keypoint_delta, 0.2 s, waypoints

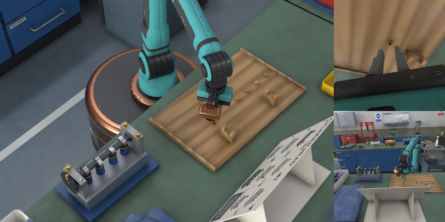R 126 1462 1218, 0 100 0, 96 0 -26, 25. Camera 1533, -2 77 64, 100 2 0

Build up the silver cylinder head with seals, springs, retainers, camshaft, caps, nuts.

R501518500501501503499501496
